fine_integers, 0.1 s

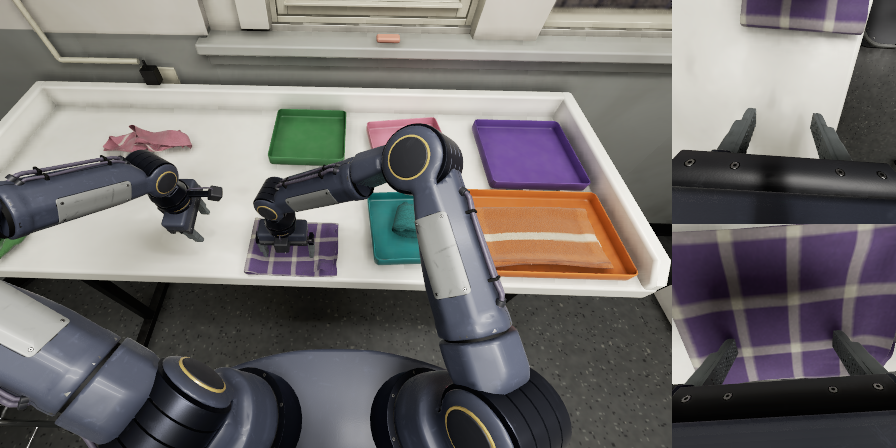R 441 125 21, 0 0 -100, -2 -100 0, 108. L 469 328 110, 18 -1 -98, -98 4 -18, 61. Base. Head 0 56. Camera 44 2 747, 56 0 -83, 0 -100 0
44120,12473,2149,31377,-271,-6,10789,46882,32791,11022,-20927,21729,-1975,6145,0,0,0,12,9792

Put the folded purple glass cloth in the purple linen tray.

44114,12464,1870,31374,-271,-4,10789,46886,32791,11024,-20925,21729,-1976,6145,-1,-11,0,-3,9785
